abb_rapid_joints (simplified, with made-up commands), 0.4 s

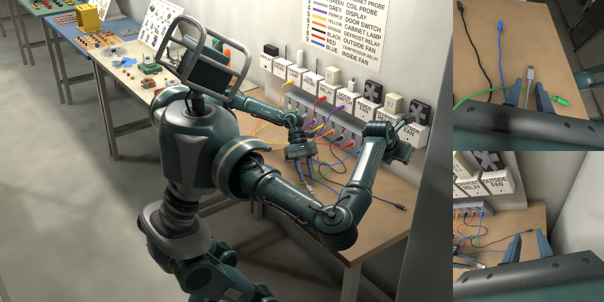R joints 100 88 -78 117 -93 67 19, 476 -379 249, 69 15 -71, 22 -98 0, 30. L joints 74 26 -88 97 -73 53 -48, 400 -71 37, -21 -67 -71, -95 30 0, 28. Torso joints 328. Base. Camera -543 -1132 1021, 43 73 -53, 85 -52 -4
T_ROB_R: MoveAbsJ [99.7,87.6,-77.6,116.7,-93.5,67.1,18.8], v10, fine, tool0;
T_ROB_R: g_MoveTo 30.2;
T_ROB_L: MoveAbsJ [74.2,25.7,-87.8,96.6,-72.9,52.8,-48.1], v10, fine, tool0;
T_ROB_L: g_MoveTo 27.9;
Set_torso [328.2];
Set_base [0.0,0.0,0.0];

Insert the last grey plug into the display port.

T_ROB_L: MoveAbsJ [73.0,22.1,-91.1,97.2,-79.4,46.7,-40.3], v100, fine, tool0;
T_ROB_L: g_MoveTo 23.9;
